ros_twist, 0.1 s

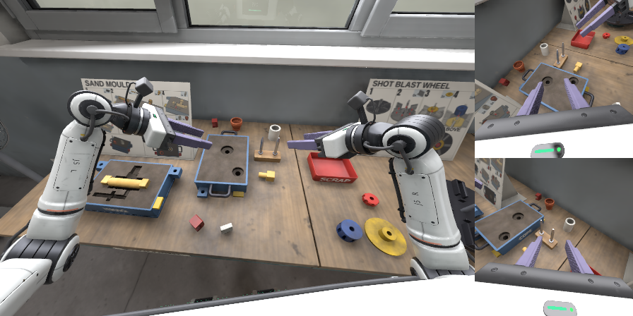R 505 -248 167, 70 30 -64, 40 -92 0, 60. L 527 60 185, 32 -70 -64, -91 -42 0, 54. Base. Head -6 48. Camera 148 -8 513, 66 -7 -75, -10 -99 0

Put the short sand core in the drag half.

right_twist: {linear: {x: -0.005, y: -0.003, z: 0.000}, angular: {x: 0.00, y: 0.00, z: 0.00}}
right_gripper: {position: 0.060}
left_twist: {linear: {x: -0.001, y: -0.004, z: 0.000}, angular: {x: 0.00, y: 0.00, z: 0.00}}
left_gripper: {position: 0.054}
cmd_vel: {linear: {x: 0.000, y: 0.000}, angular: {z: 0.05}}
head: {pan: 0.00, tilt: 0.00}
